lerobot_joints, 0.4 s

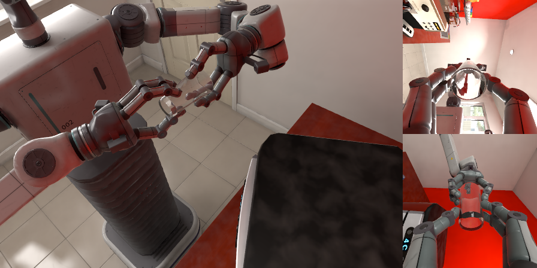R joints 81 55 -70 135 45 -15 42, 458 34 1498, 37 93 4, -10 0 99, 34, tips 0 -25 145, 12 27 146, -12 26 146. L joints 68 59 -55 106 -23 50 -66, 463 86 1503, 1 -100 0, 0 0 100, 45, tips 0 30 146, 12 -32 147, -12 -31 147. Torso joints 417. Camera 763 -191 1868, -46 42 -78, 75 65 -9
{"right_j1.pos": 80.5, "right_j2.pos": 54.5, "right_j3.pos": -70.0, "right_j4.pos": 134.9, "right_j5.pos": 45.1, "right_j6.pos": -15.4, "right_j7.pos": 42.2, "right_grip.pos": 27, "right_thumb_x.pos": 0.0, "right_thumb_y.pos": -25.3, "right_thumb_z.pos": 145.1, "right_index_x.pos": 11.5, "right_index_y.pos": 27.0, "right_index_z.pos": 146.3, "right_middle_x.pos": -11.5, "right_middle_y.pos": 25.5, "right_middle_z.pos": 146.4, "left_j1.pos": 68.5, "left_j2.pos": 59.1, "left_j3.pos": -54.9, "left_j4.pos": 106.1, "left_j5.pos": -22.5, "left_j6.pos": 49.6, "left_j7.pos": -66.1, "left_grip.pos": 35, "left_thumb_x.pos": 0.0, "left_thumb_y.pos": 30.2, "left_thumb_z.pos": 145.6, "left_index_x.pos": 11.5, "left_index_y.pos": -32.5, "left_index_z.pos": 146.7, "left_middle_x.pos": -11.5, "left_middle_y.pos": -30.8, "left_middle_z.pos": 147.4, "t1.pos": 417.1}

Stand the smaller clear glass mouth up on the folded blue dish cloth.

{"right_j1.pos": 80.6, "right_j2.pos": 54.5, "right_j3.pos": -70.1, "right_j4.pos": 134.9, "right_j5.pos": 45.2, "right_j6.pos": -15.4, "right_j7.pos": 42.2, "right_grip.pos": 15, "right_thumb_x.pos": 0.0, "right_thumb_y.pos": -4.5, "right_thumb_z.pos": 137.2, "right_index_x.pos": 11.5, "right_index_y.pos": 10.7, "right_index_z.pos": 141.6, "right_middle_x.pos": -11.5, "right_middle_y.pos": 8.1, "right_middle_z.pos": 140.8, "left_j1.pos": 68.5, "left_j2.pos": 59.1, "left_j3.pos": -54.9, "left_j4.pos": 106.1, "left_j5.pos": -22.5, "left_j6.pos": 49.6, "left_j7.pos": -66.1, "left_grip.pos": 21, "left_thumb_x.pos": 0.0, "left_thumb_y.pos": 8.5, "left_thumb_z.pos": 138.4, "left_index_x.pos": 11.5, "left_index_y.pos": -13.9, "left_index_z.pos": 142.7, "left_middle_x.pos": -11.5, "left_middle_y.pos": -10.9, "left_middle_z.pos": 141.9, "t1.pos": 417.1}
